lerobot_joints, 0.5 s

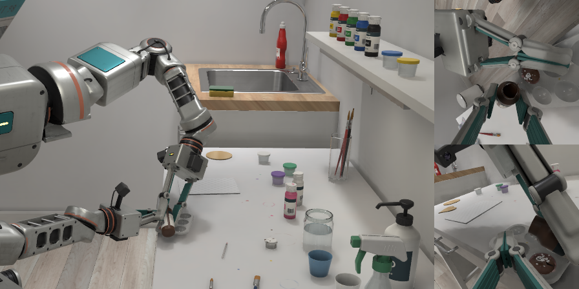R joints 86 -17 -110 84 -21 -25 -73, 368 421 27, 6 98 -18, 100 -7 0, 0. L joints 57 107 -58 129 146 -50 3, 430 369 56, 22 -63 -74, 24 77 -59, 31. Torso joints 150. Camera 1425 -569 672, -63 71 -30, 74 67 2
{"right_j1.pos": 85.9, "right_j2.pos": -17.3, "right_j3.pos": -109.8, "right_j4.pos": 84.4, "right_j5.pos": -20.6, "right_j6.pos": -25.1, "right_j7.pos": -73.5, "right_grip.pos": 0, "left_j1.pos": 56.7, "left_j2.pos": 106.8, "left_j3.pos": -58.0, "left_j4.pos": 128.7, "left_j5.pos": 145.6, "left_j6.pos": -50.0, "left_j7.pos": 3.1, "left_grip.pos": 22, "t1.pos": 150.0}

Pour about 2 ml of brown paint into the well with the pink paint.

{"right_j1.pos": 86.2, "right_j2.pos": -17.5, "right_j3.pos": -110.1, "right_j4.pos": 84.2, "right_j5.pos": -20.1, "right_j6.pos": -25.0, "right_j7.pos": -73.5, "right_grip.pos": 0, "left_j1.pos": 56.8, "left_j2.pos": 106.9, "left_j3.pos": -58.0, "left_j4.pos": 128.7, "left_j5.pos": 145.8, "left_j6.pos": -50.0, "left_j7.pos": 3.0, "left_grip.pos": 0, "t1.pos": 149.7}
